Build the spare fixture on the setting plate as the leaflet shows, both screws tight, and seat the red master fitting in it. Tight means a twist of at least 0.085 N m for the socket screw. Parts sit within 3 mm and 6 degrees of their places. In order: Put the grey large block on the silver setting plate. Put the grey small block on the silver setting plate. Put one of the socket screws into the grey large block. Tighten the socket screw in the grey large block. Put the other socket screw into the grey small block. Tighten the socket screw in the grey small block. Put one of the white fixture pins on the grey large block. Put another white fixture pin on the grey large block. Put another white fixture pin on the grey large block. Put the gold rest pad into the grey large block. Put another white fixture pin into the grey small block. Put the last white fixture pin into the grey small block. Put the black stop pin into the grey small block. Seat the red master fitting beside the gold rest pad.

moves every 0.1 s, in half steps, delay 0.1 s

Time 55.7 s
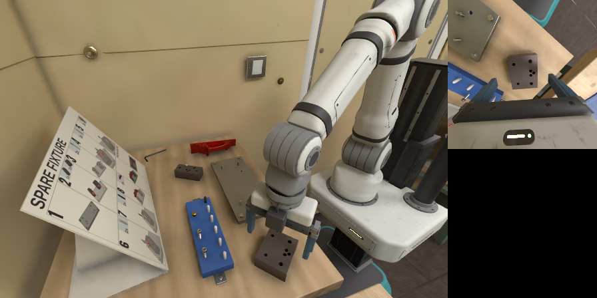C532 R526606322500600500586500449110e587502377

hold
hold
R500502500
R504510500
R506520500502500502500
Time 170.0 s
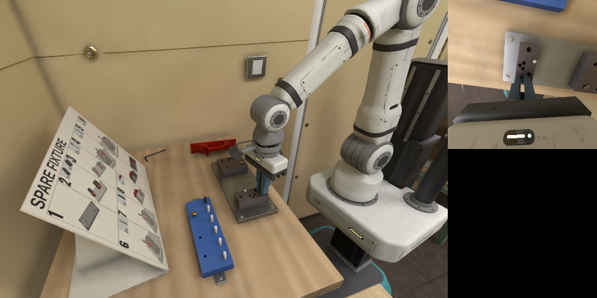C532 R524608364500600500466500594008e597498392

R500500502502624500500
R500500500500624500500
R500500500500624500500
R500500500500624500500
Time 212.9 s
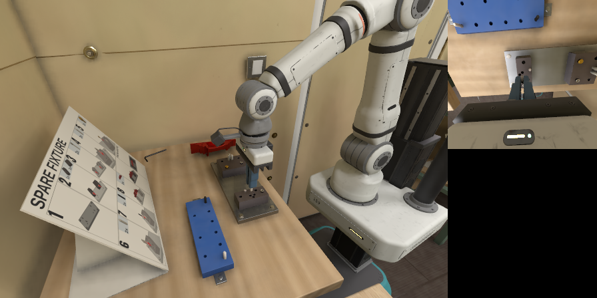C532 R516600360500600500467500594005e593498391

R500522500
R500520500
R500518500
R500518500
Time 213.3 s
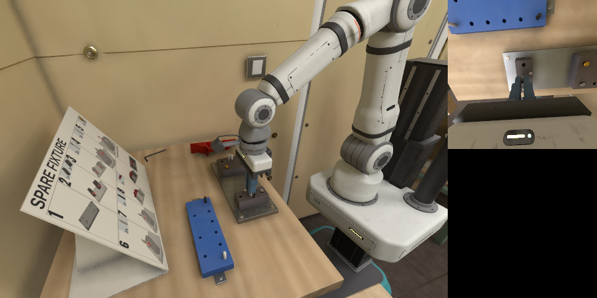C532 R516604360500600500467500594005e591499390

R500516500
R500510500
hold
hold
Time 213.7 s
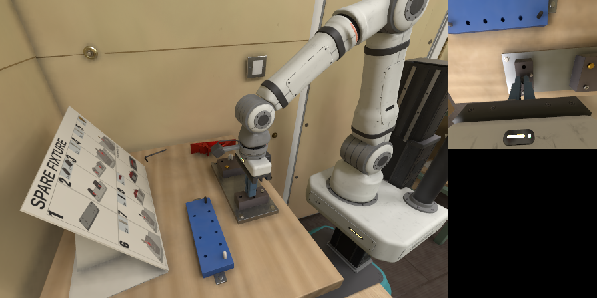C532 R516607360500600500467500594005e590499389

R500500500500502500515
hold
hold
hold
hold
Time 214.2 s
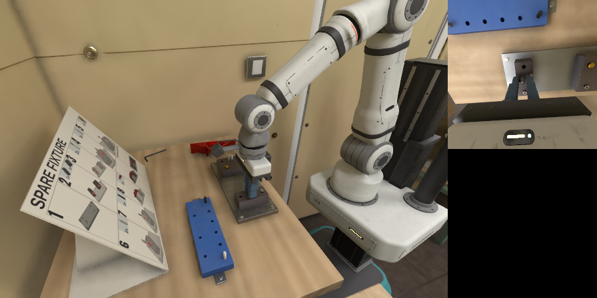C532 R516607360500600500468500595020e590499389

hold
R500498500
R500488502
R500474500
R497454490
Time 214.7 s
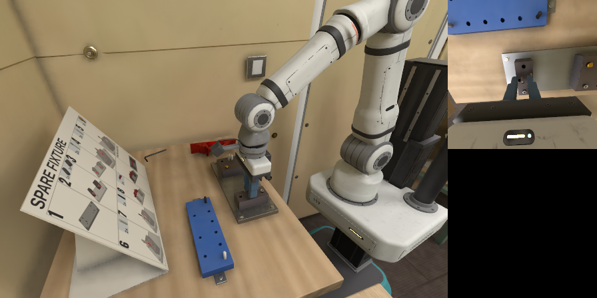C532 R516605360500600500468500595020e590499389

R491444475
R479460447
R467486422
R458506402
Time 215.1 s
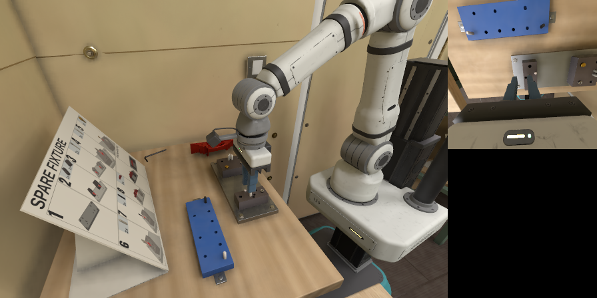C532 R513597353500600500468500595020e592499389

R454512394
R456514392
R458516396
R465516412
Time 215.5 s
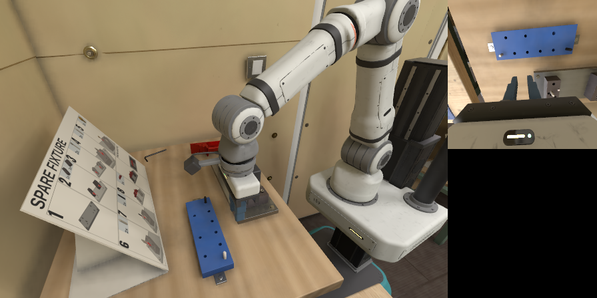C532 R503600330500600501468500595020e576505376

R472516431
R482522457
R489526477
R496522492
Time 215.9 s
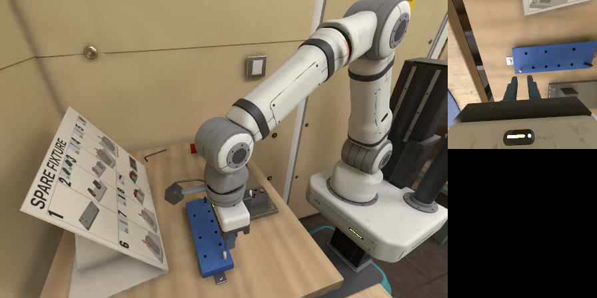C532 R499604320500600500468500595020e570510369

R500514498
R500506500500502500500
R500502500
R500500500500500500500
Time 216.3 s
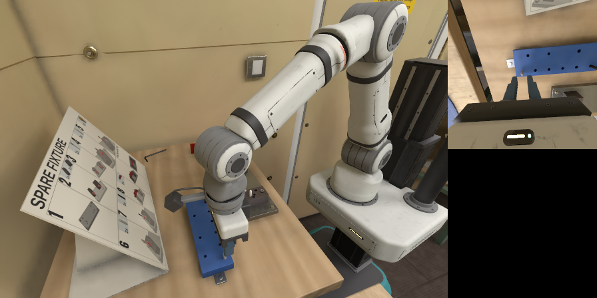C532 R499606319500600500469500595020e569510369

hold
hold
hold
R500510502
R502520502
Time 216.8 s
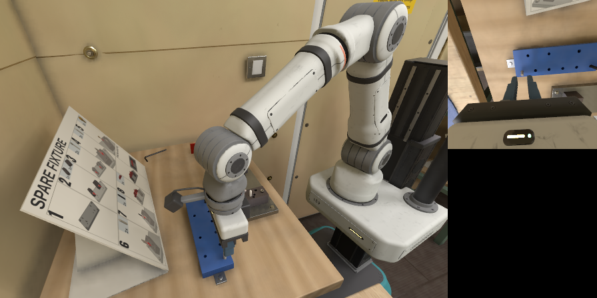C532 R499606319500600500468500595020e569510369

R502528500
R500526500
R500520500
R500514500
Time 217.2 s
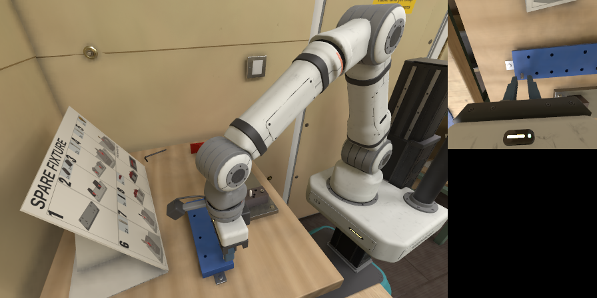C532 R499611319500600500468500595020e568511368

hold
hold
hold
R500500500500500500480
hold
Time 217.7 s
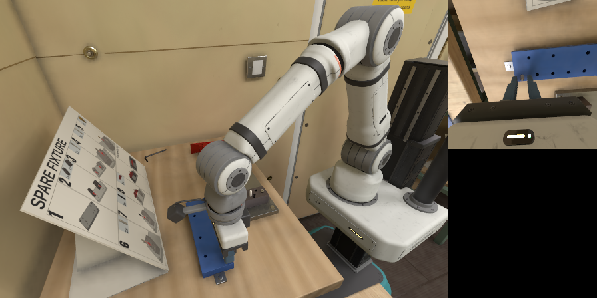C532 R499612319500600500468500595020e568512367

hold
hold
hold
hold
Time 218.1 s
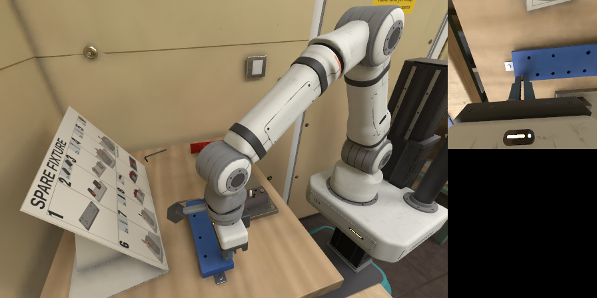C532 R499612319500600500468500595005e567512367

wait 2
R500488502
R500472502
R500448502
R502432504
R509428516
